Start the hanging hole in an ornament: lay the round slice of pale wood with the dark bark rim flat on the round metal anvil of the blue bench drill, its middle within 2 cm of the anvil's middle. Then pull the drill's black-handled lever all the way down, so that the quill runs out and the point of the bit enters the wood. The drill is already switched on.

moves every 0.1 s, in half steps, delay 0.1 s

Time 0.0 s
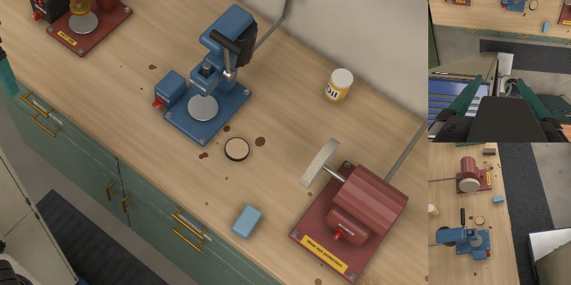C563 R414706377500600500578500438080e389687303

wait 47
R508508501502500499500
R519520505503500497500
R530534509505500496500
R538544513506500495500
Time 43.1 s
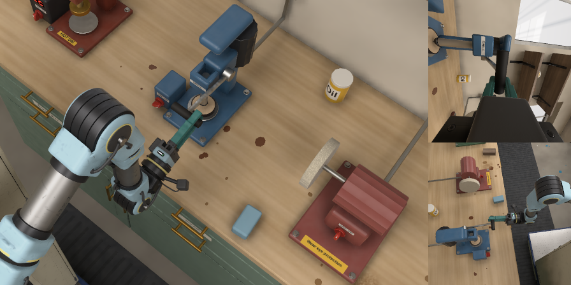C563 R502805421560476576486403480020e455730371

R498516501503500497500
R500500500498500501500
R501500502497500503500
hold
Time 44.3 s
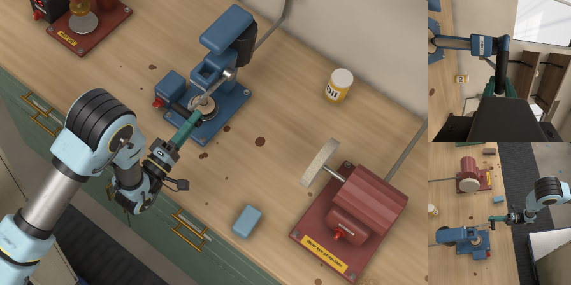C563 R502804421560473576484404478020e455732371

hold
hold
hold
hold
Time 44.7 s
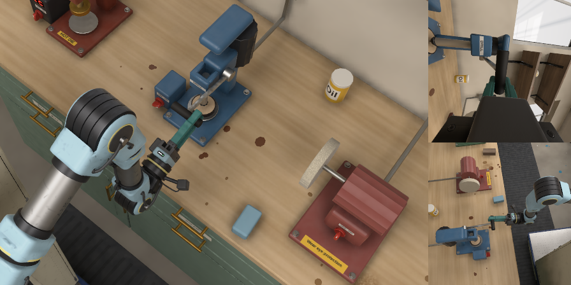C563 R502804421560473576484404478020e455732371

hold
hold
hold
hold
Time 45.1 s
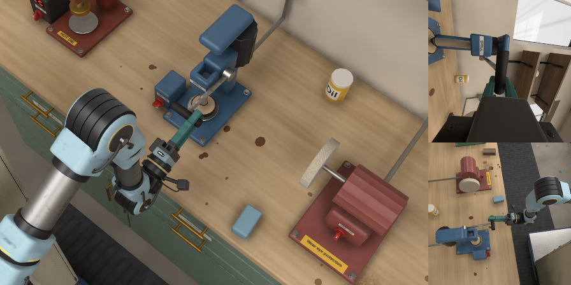C563 R502804421560473576484404478020e455732371

hold
hold
hold
hold
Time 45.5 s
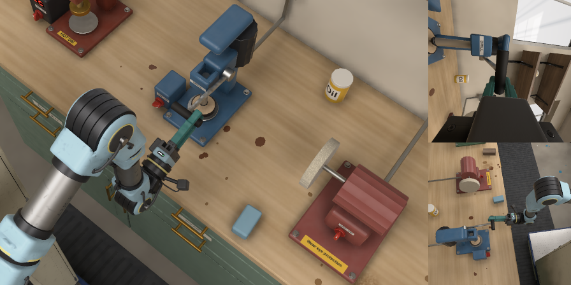C563 R502804421560473576484404478020e455732371

hold
hold
hold
hold
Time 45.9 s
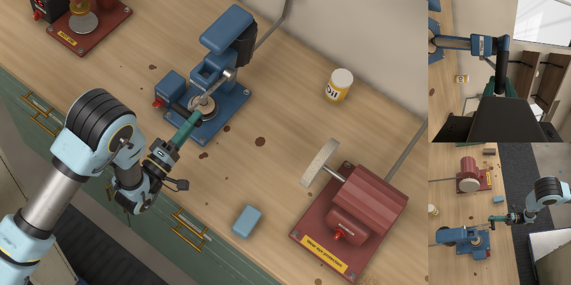C563 R502804421560473576484404478020e455732371

hold
hold
hold
R500504503
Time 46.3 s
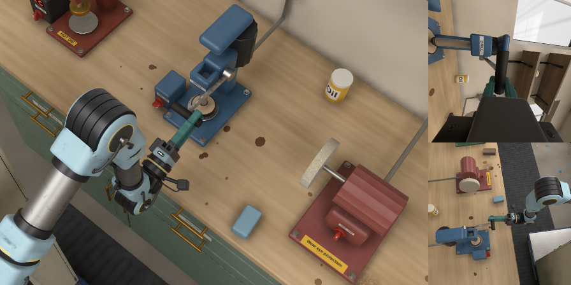C563 R502804421560473576484404478020e455732371

R498506501
R498508501
R498508501
R498510501
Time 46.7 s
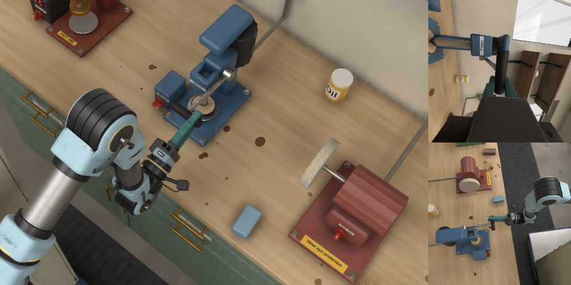C563 R502804421560473575484404478020e456732372

hold
R498510501
R498512501
hold
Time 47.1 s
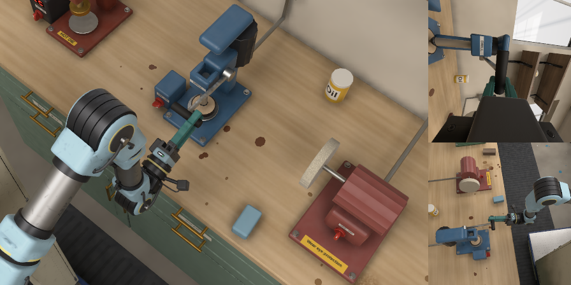C563 R502804421560472575484404478020e456732372

hold
hold
hold
hold
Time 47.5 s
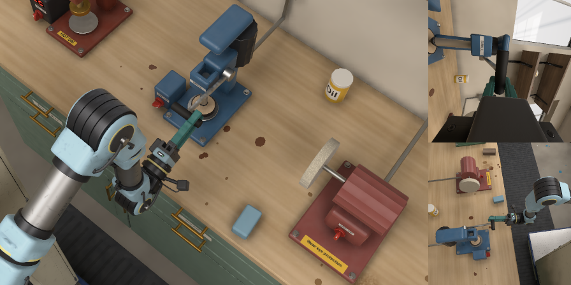C563 R502804421560472575484404478020e456732372

hold
hold
hold
hold
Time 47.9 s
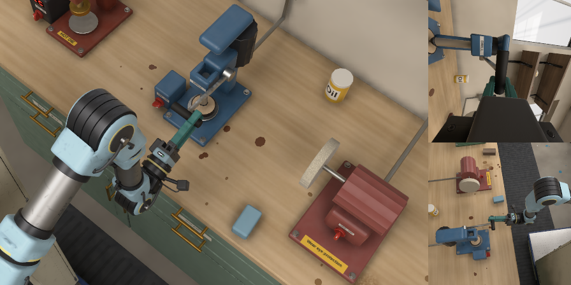C563 R502804421560472575484404478020e456732372

hold
hold
hold
hold
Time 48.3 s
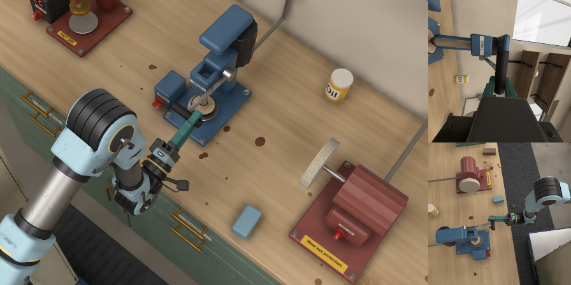C563 R502804421560472575484404478020e456732372

hold
R498506501
R500502503
R500500503495498504500
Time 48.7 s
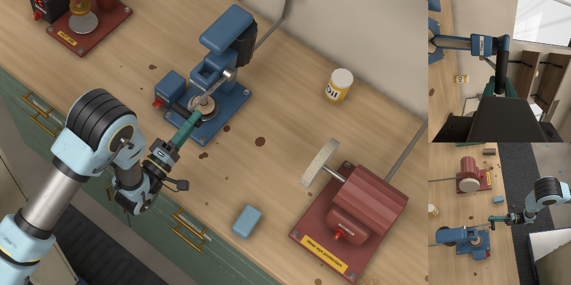C563 R502804421560473575484404478020e456732372

R500498503
R500498503495500504500
R500496503495500504500
R500496503495500504500
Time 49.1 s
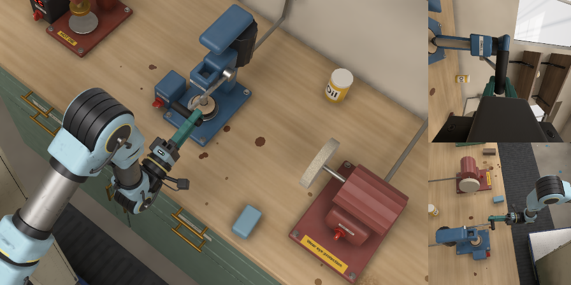C563 R502803421560476576486403480020e454730371

R500498503
R498500501497500503500
hold
hold
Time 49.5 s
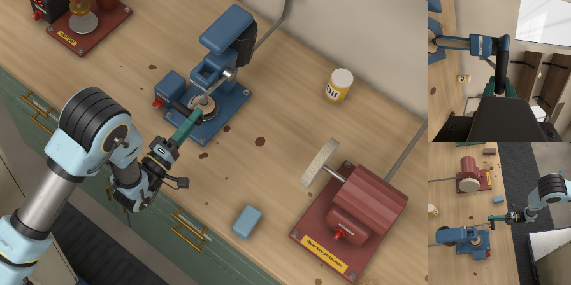C563 R503802421560478577487403482020e453727369

hold
hold
hold
hold
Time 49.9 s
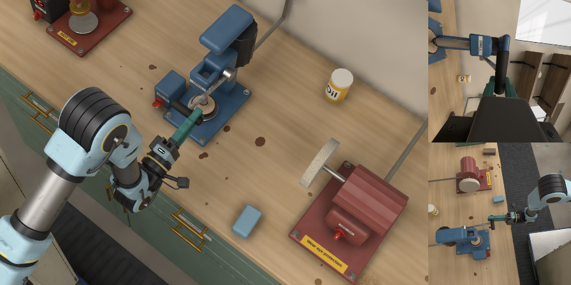C563 R503802421560478577487403482020e453727369

hold
R498500501
R499494506494500505500
R501486507489500509500
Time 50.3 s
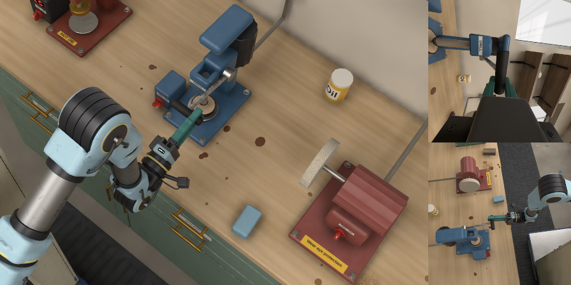C563 R503802422561480577488402483020e452726368

R502478509484500513500
R504472512483500514500
R507466515480498516500
R509464518477498519500
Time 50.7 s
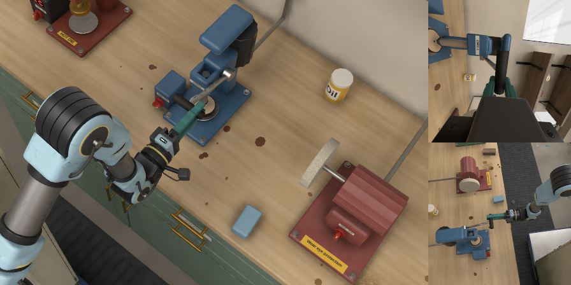C563 R504797423562493578497400494020e447716362

R512464521475500520500
R513464523472500520500
R513468523475498520500
R514470524475498520500
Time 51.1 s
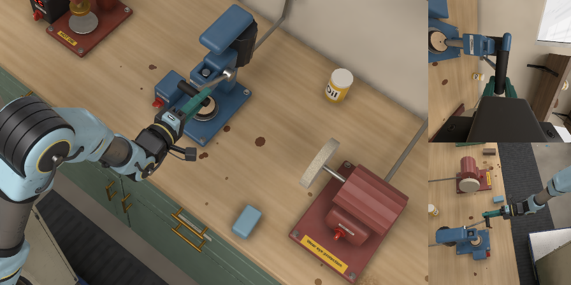C563 R507789427561518577512402514020e435701348

R514472527474500519500
R515474529474500519500
R515476531475498520500
R516478533475498520500
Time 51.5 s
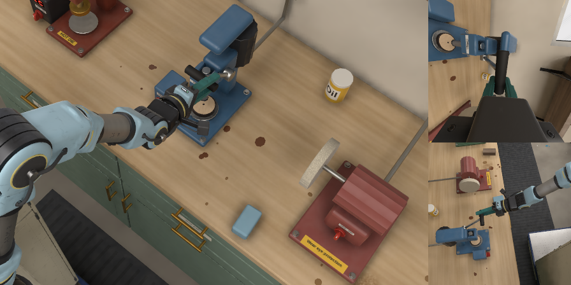C563 R510782432556542571526409532020e429695339

R516480533475498517500
R518482532475500517500
R519486533477500516500
R519488531480498516500
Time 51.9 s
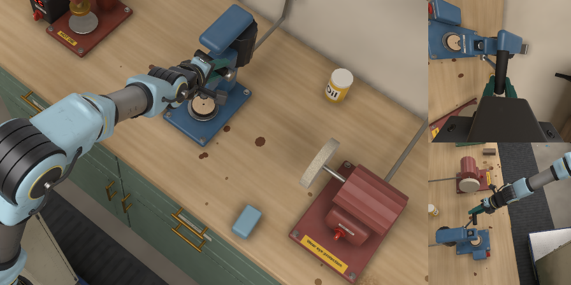C563 R516777438548564560540423550020e437696335

R517490530481498515500
R515492529481498515500
R512496524484498513500
R509498521488500510500
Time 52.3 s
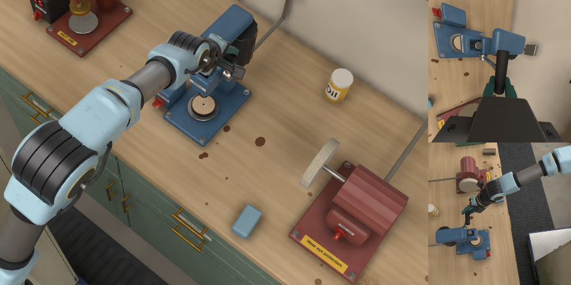C563 R520775443540577550547436560020e447702338

R505500516491500508500
R504500512492498506500
R502502509494498505500
R502502509495498504500
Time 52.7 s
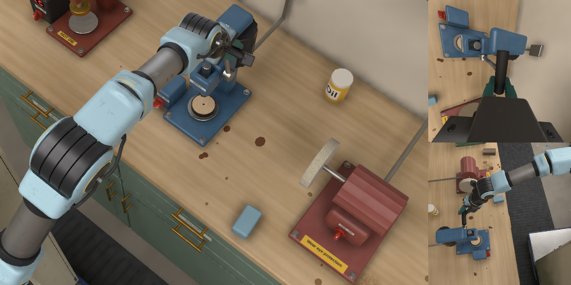C563 R522774446536581545550442564020e450706342

R501502507497500503500
R499502506497500503500
hold
R498502504
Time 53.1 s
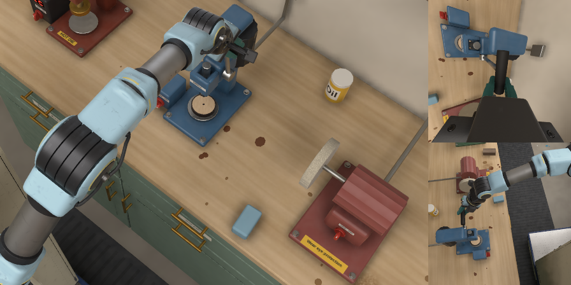C563 R522774446535582544551443565020e451707343

hold
hold
hold
hold
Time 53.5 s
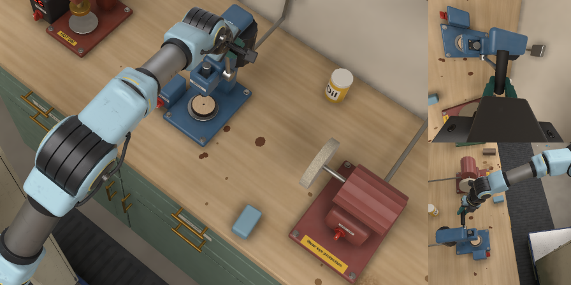C563 R522774446535582544551443565020e451707343

hold
R500498500500500500500
hold
hold
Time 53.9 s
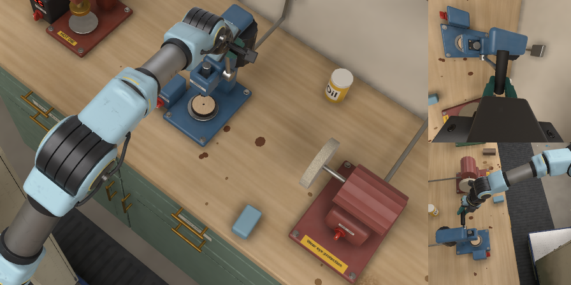C563 R522774446535582544551443565020e451707343

hold
hold
hold
hold
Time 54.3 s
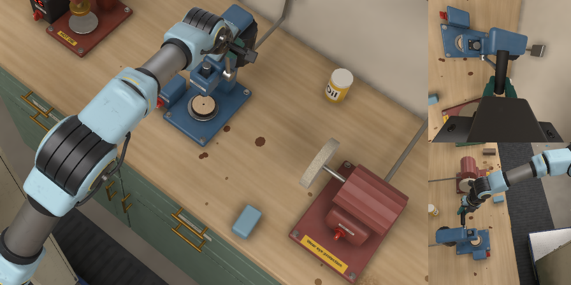C563 R522774446535582544551443565020e451707343

hold
R499498498500500500528
hold
hold
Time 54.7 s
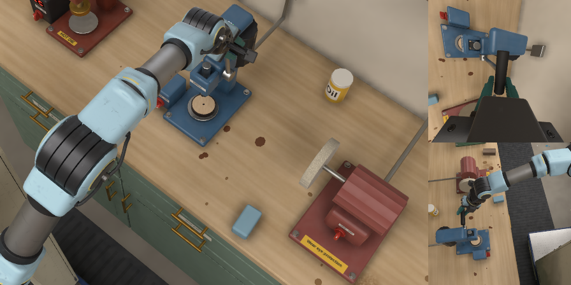C563 R522774446535582544551443565030e451707343

R502498499
hold
hold
R499496498500500500512
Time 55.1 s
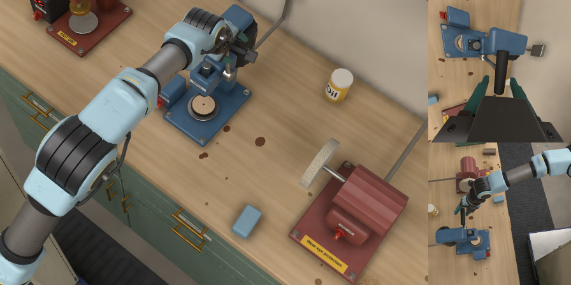C563 R522774446535582544551443565048e451707343

R496490498
R493480495498500501520
R488466489
R485456481500498500514
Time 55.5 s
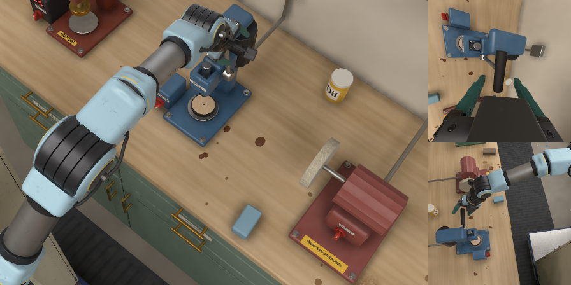C563 R521770445535583544551444565068e450706342

R480450472
R475448466
R471452461
R466458458
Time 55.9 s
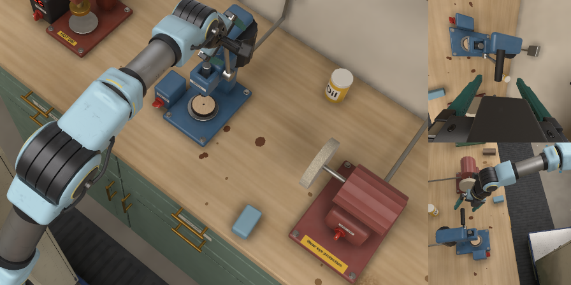C563 R516760439535583544551444565080e444700335

R465466454
R464470449
R465476451
R465480456
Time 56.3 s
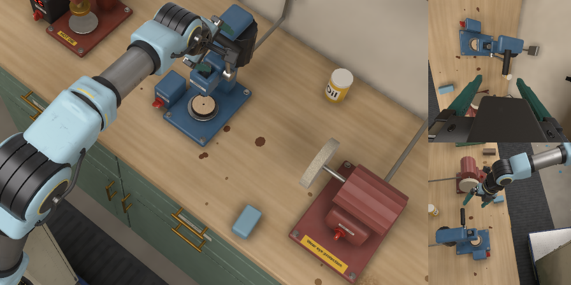C563 R508753428535583544551444565080e434693326

R472486466
R480492475
R490496485
hold
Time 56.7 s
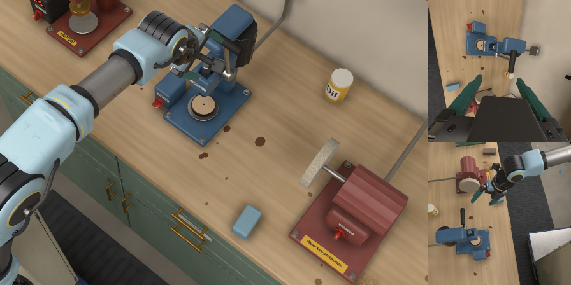C563 R503751423535583544551444565080e429691322

hold
hold
hold
hold
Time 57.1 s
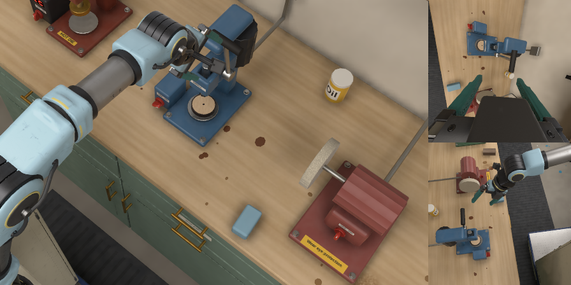C563 R503751423534583544551444565080e429690322

hold
hold
hold
hold
